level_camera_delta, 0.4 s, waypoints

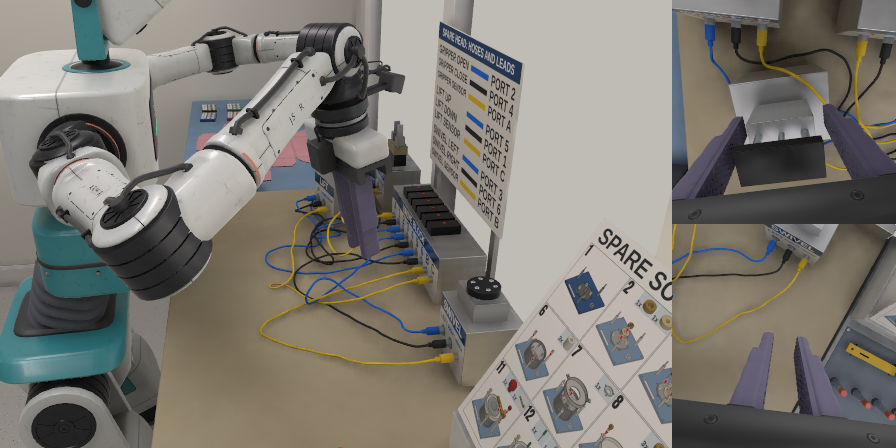R 39 396 772, 17 98 9, 48 -1 -88, 23. L 22 511 1419, 0 100 1, 39 1 -92, 84. Base. Camera 1497, 0 43 90, 100 -1 0

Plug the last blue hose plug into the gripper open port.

R500500500 L490419501500503499500 B500500500
